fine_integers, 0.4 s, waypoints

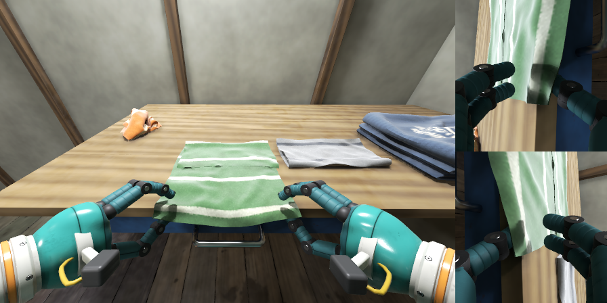R 377 -113 835, 78 50 -37, 42 0 91, 21, tips 0 -19 144, 12 19 146, -12 20 145. L 378 117 831, 76 -52 -40, -47 0 -88, 30, tips 0 24 145, 12 -24 146, -12 -24 146. Base. Head 0 32. Camera 198 0 1065, 85 0 -53, 0 -100 0
37723,-11293,83512,13254,18746,14438,2144,0,-1874,14396,1151,1936,14568,-1152,2025,14546,37838,11673,83146,-13696,19148,-14491,3032,0,2370,14471,1152,-2365,14606,-1152,-2379,14604,0,0,0,-15,5596

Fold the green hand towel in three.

38258,-11288,85847,13275,18770,14434,2760,0,-2286,14526,1152,2131,14607,-1152,2171,14583,37827,11691,85654,-13701,19147,-14495,2811,0,2277,14564,1151,-2165,14606,-1151,-2164,14696,7,-6,0,-15,5588
